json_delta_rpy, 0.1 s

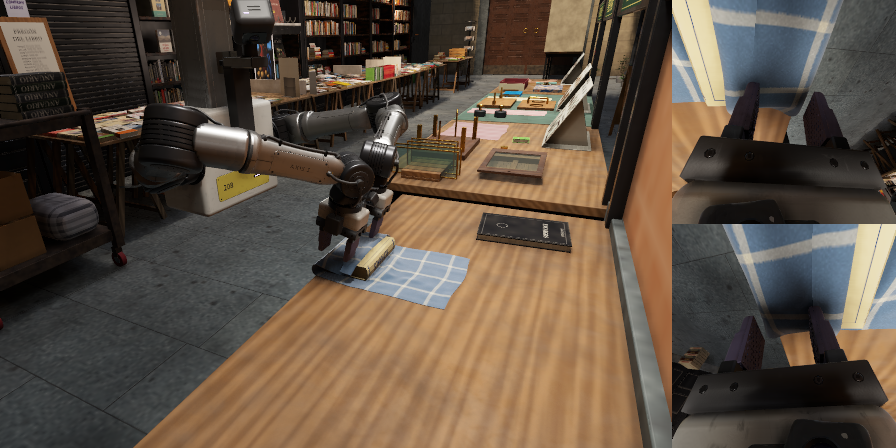R 502 -161 56, -21 -1 -98, 98 5 -21, 50. L 494 -32 56, -21 -1 -98, -98 -6 21, 50. Camera 949 -854 472, -50 77 -40, 85 53 -3

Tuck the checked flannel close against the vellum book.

{"right": {"position": {"x": -0.8, "y": 0.6, "z": 0.0}}, "left": {"position": {"x": 1.5, "y": 0.2, "z": -1.1}}}
